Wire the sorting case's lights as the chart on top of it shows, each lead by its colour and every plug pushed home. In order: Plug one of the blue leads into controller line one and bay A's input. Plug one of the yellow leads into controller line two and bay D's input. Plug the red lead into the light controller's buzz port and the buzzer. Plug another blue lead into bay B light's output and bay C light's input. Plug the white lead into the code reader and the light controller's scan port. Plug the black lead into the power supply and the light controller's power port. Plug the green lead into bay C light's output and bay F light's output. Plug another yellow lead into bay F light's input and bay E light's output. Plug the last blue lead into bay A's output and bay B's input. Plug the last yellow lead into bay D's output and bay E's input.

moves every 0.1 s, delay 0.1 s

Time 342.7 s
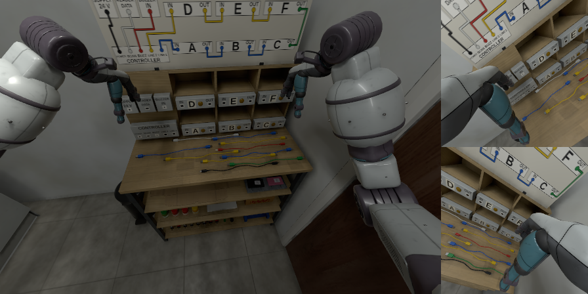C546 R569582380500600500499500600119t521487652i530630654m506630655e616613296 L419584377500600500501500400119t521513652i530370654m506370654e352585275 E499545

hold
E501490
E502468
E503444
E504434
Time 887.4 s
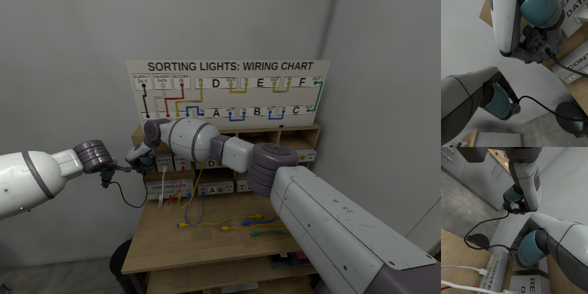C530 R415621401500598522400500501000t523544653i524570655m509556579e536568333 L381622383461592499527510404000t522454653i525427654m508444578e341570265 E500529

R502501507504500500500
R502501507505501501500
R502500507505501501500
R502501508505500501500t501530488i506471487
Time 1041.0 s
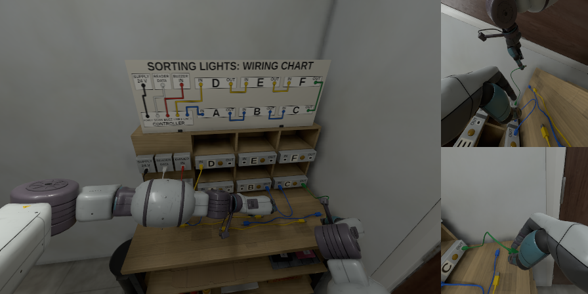C530 R612646352505569572600501493004t521539653i524572655m508555583e592668217 L550645366543572555410540518011t522464653i524420655m509445593e396586318 E500529

R501490505504500499500
R501492504503500499500
R501493504503500499500e504498502
R501496503
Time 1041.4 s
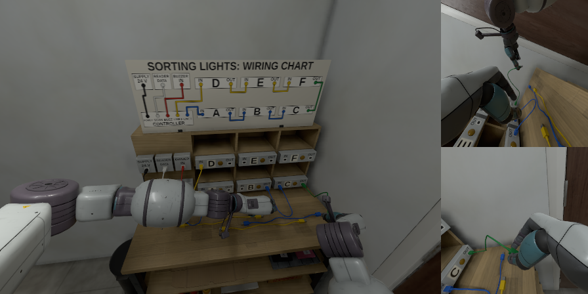C530 R612642355505565576600500493004t522539653i524572655m508555583e593668218 L550645366543572555410540518011t522464653i524420655m509445593e396586318 E500529

R501497501
hold
hold
hold
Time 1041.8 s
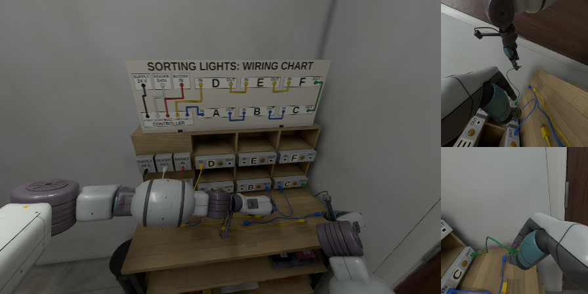C530 R613641355506564576600500493004t522539653i524572655m508555583e593668218 L550645366543572555410540518011t522464653i524420655m509445593e396586318 E500529

Ri500496499
Rt501504499m500500501
Rt501503499i500497499m500500502
Rm500500503
hold
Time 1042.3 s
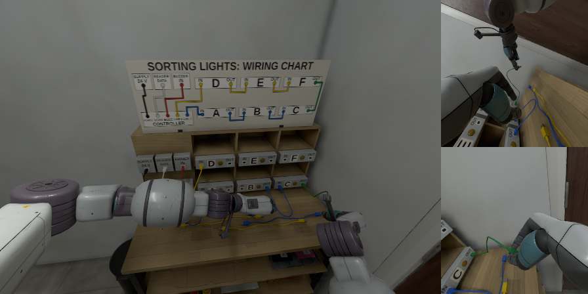C530 R613641355506564576600499493004t522539653i524572655m508555585e593668218 L550645366543572555410540518011t522464653i524420655m509445593e396586318 E500529

Rm500500502
Rm500500502
hold
Ri500498499
Rm500500501
Rt500502500
hold
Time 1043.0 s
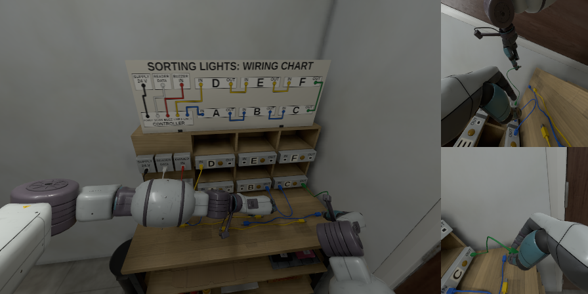C530 R613641355506564576600499493004t522539653i524572655m508555588e593668218 L550645366543572555410540518011t522464653i524420655m509445593e396586318 E500529

Rt500504499i500496499
Rt501506499i501495499m500500499 L499500500
R499501500m500500497 L498500500
Rm500500496 L495500499
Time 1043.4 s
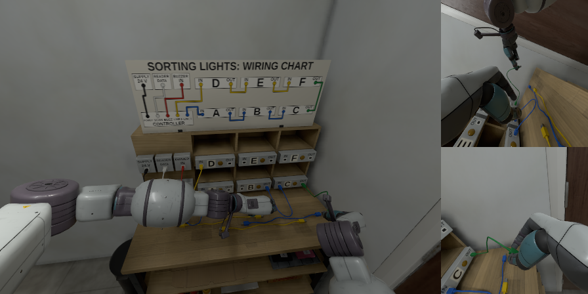C530 R613641355506564576600499493003t521539653i524572655m508555588e593668218 L550645366543572555410540518011t522464653i524420655m509445593e396586318 E500529

R498501500499501500500i501495499 L492499499500499500500
R496502500m500500498 L488499500
R495503499499502500500 L485500500500499500500
R494504499499502500500 L482500499500499500500
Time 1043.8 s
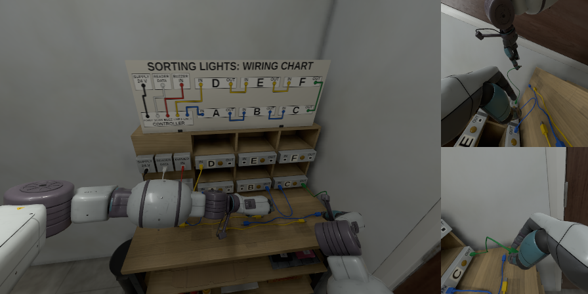C530 R611642355506565576600499492003t522539653i525572656m508555584e591668219 L546645366542572555410540517011t522464653i524420655m509445593e392586316 E500529

R494504499498502500500 L480499499500499500500
R493504499498503500500 L477499500500498500500
R492505499498503500500 L475499500500498500500
R492506500498503500500 L473499500500498500500
